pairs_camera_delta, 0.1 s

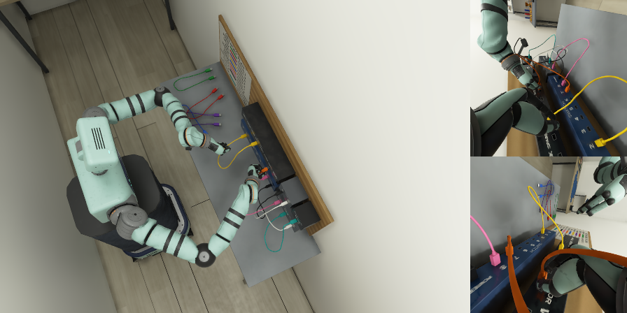R 124 62 1566, 71 -9 70, -46 -81 36, 3, tips 13 27 105, 15 49 105, 6 38 52. L -40 -47 1580, 48 -23 85, -72 -66 23, 0, tips 13 -32 105, 14 -47 106, 5 -37 62. Base. Camera 2576, 2 -35 -94

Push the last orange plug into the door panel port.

R: position x=+1 y=-1 z=+1 rotation rx=+0.1 ry=+0.1 rz=+0.1 grip=-3 thumb thumb_x=+3 thumb_y=+26 thumb_z=-11 index index_x=+3 index_y=-22 index_z=-10 middle middle_x=+0 middle_y=+0 middle_z=+0 | L: position x=+1 y=-1 z=+1 thumb thumb_x=+0 thumb_y=+0 thumb_z=+0 middle middle_x=+0 middle_y=+0 middle_z=+0 | base forward=+0 left=+0 turn_left=+0.0
